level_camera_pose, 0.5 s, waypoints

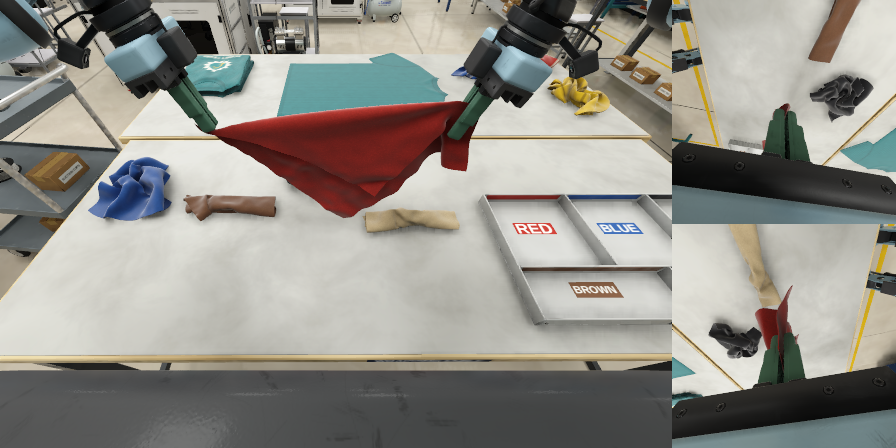R 192 237 378, -31 95 0, 0 0 -100, 3. L -203 225 380, 31 95 0, 0 0 100, 2. Base. Head 0 52. Camera 1361, 0 79 62, 100 0 0
R548559345469595500500500400003 L449556345531595500500500600002 B500500500 E500500

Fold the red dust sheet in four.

R548559345469595500500500400005 L449556345531595500500500600000
